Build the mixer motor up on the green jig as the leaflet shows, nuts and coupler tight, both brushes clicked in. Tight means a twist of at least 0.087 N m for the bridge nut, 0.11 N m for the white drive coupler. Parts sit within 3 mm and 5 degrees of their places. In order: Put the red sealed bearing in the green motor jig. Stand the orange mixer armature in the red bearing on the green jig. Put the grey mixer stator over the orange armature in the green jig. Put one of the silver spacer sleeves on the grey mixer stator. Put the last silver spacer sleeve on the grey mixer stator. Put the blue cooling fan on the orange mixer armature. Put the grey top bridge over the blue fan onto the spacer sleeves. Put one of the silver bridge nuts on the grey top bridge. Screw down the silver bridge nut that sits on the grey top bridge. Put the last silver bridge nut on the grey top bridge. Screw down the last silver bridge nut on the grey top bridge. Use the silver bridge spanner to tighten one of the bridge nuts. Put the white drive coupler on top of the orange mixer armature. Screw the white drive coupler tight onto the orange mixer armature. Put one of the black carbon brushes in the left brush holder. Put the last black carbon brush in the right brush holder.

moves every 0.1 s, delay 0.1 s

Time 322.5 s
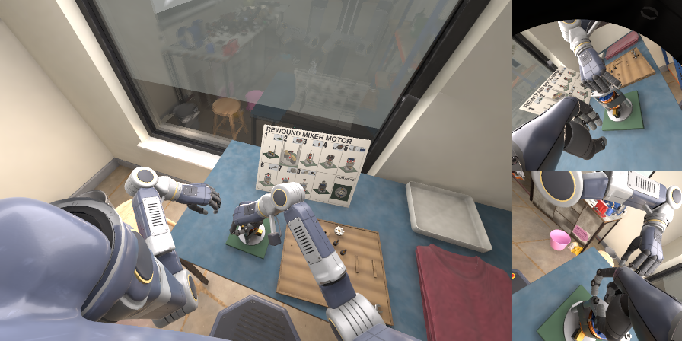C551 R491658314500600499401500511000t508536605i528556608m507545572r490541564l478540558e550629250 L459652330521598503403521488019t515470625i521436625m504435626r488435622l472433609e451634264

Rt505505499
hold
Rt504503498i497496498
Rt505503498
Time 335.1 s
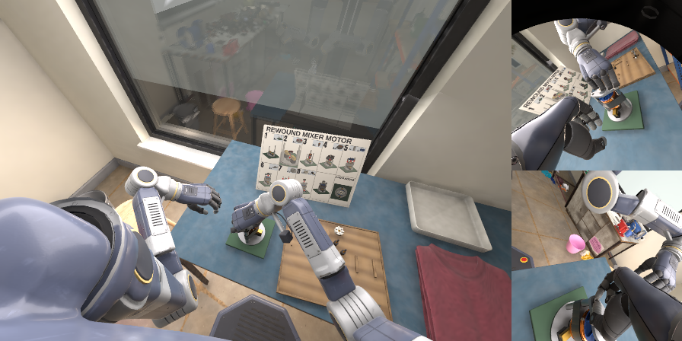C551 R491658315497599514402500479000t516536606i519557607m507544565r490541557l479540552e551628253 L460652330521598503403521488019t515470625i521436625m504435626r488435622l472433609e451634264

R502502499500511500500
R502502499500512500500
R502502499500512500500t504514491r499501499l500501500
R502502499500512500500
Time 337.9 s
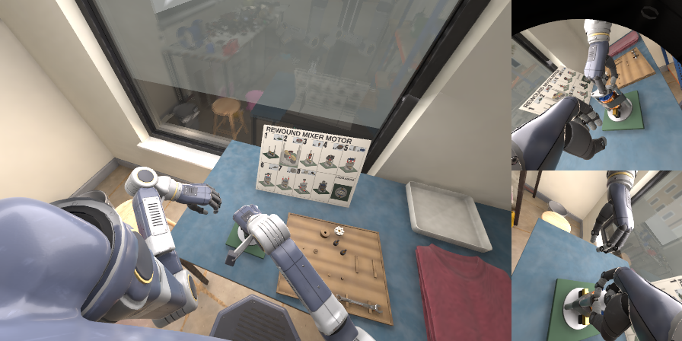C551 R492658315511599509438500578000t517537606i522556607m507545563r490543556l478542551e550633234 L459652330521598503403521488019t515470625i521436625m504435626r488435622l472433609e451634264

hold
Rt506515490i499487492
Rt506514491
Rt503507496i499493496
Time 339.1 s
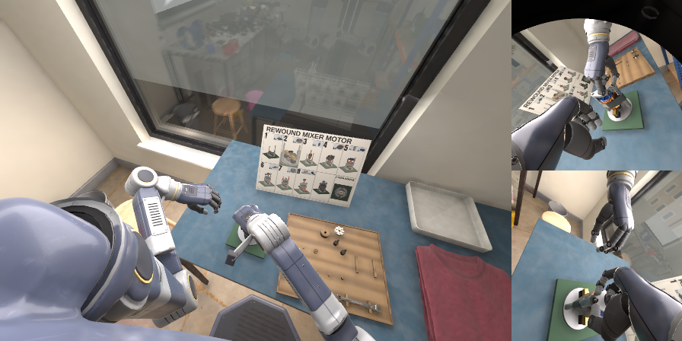C551 R492658315511599509438500578006t517532606i521561607m507544565r490542558l478541552e550633235 L460652330521598503403521488019t515470625i521436625m504435626r488435622l472433609e451634264

R500497496500496500500i498500500m500500506
R500497496500493500500r500499505l500500502
R500499498500489500500
R500500499500486500500
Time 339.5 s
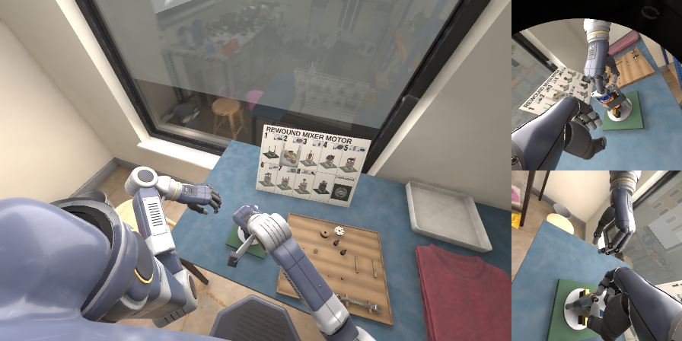C551 R492657314510599509433500574007t518531606i519562607m507544573r490540564l478540556e550633235 L460652330521598503403521488019t515470625i521436625m504435626r488435622l472433609e451634264

R500499499500484500500m500500501l500500502
R501499499500483500500
R501499499500483500500l501500501
R500499499500483500500
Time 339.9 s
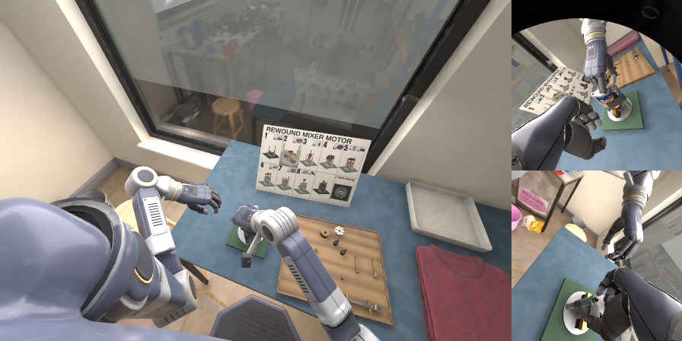C551 R492657314508599512417500556007t518531606i518562607m507544574r490540566l478540559e551633236 L460652330521598503403521488019t515470625i521436625m504435626r488435622l472433609e451634264

R500500499500483500500l501499501
R500500500500483500500
R500499499500482500500
R500499499500482501500
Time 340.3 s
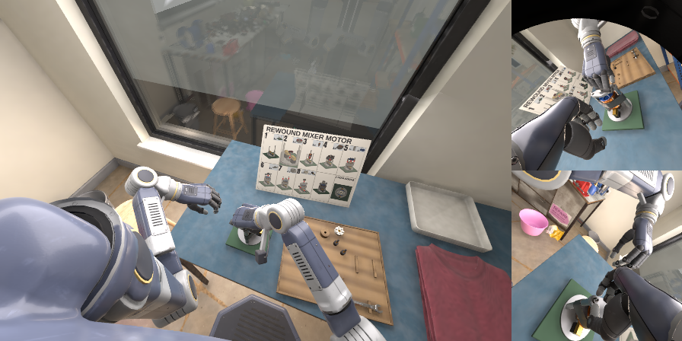C551 R491657315505599513405500532007t518531606i518562607m507544574r490540566l479539560e551632240 L460652330521598503403521488019t515470625i521436625m504435626r488435622l472433609e451634264

R500499499500483501500
R501499499500483500500
R501500498499483499500
R500500498499483500500
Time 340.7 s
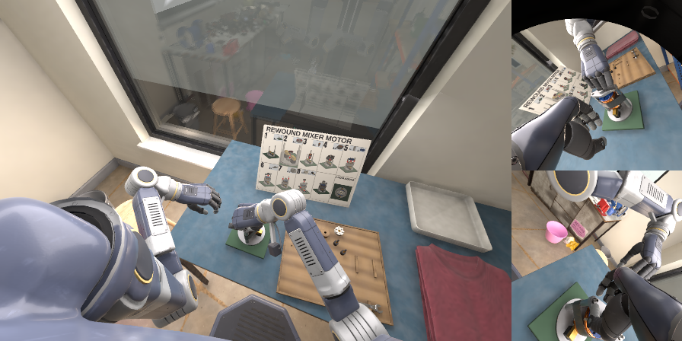C551 R491657315501599514400500505007t518531606i518562607m507544574r490540566l479539560e551630246 L460652330521598503403521488019t515470625i521436625m504435626r488435622l472433609e451634264

R500499499500483500500
R500499499500484500500
R500500499500485500500
R500500499500486500500
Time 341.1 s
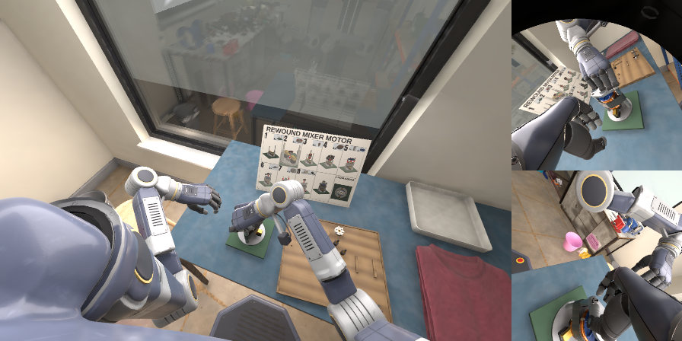C551 R491657314498599513402500479007t518531606i518562607m507544574r490540566l479539560e551628253 L460652330521598503403521488019t515470625i521436625m504435626r488435622l472433609e451634264

R500499499500488500500
R500500499500491500500
R501500499500493500500
R501499499500494500500
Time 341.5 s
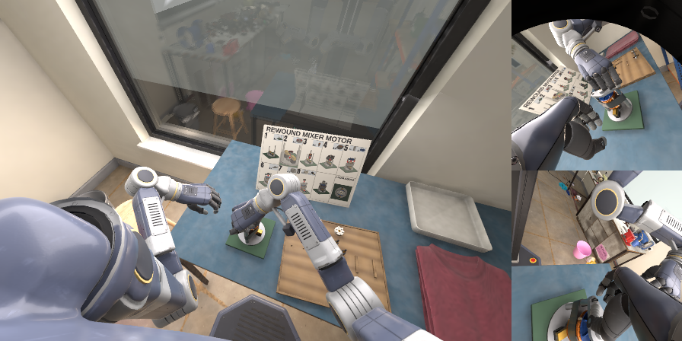C551 R491657315495599513408500462007t518531606i518562607m507544574r490540566l479539560e551625257 L459652329521598503403521488019t515470625i521436625m504435626r488435622l472433609e451634264

R501499499500496500500
R500500498500498500500
hold
hold
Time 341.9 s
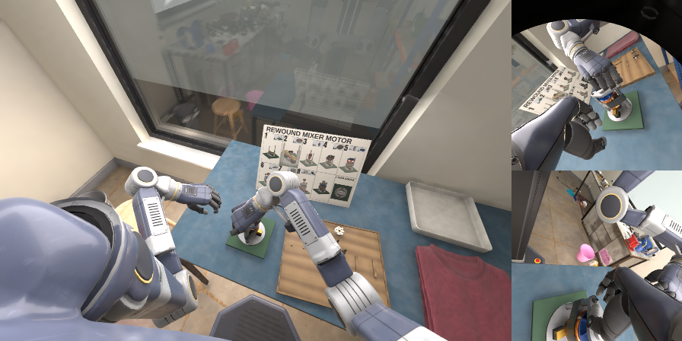C551 R491657315494599512410500456007t518531606i518562607m507544574r490540566l479539560e551624259 L460652329521598503403521488019t515470625i521436625m504435626r488435622l472433609e451634264

R501499499
R501500499
R501501500500499501500
R501502500
R501502499
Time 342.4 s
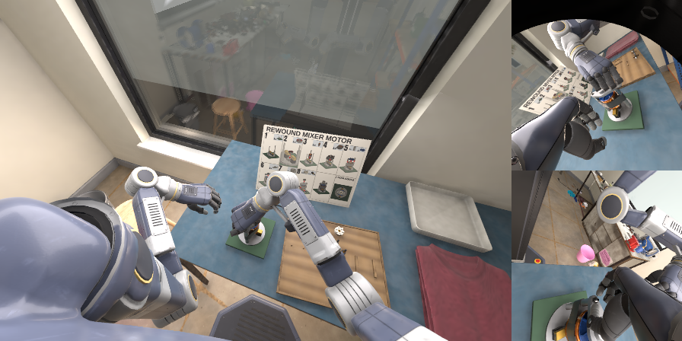C551 R491658315494599512411500455007t518531606i518562607m507544574r490540566l479539560e551624259 L460652330521598503403521488019t515470625i521436625m504435626r488435622l472433609e451634264

R501502499
R501503499
hold
hold
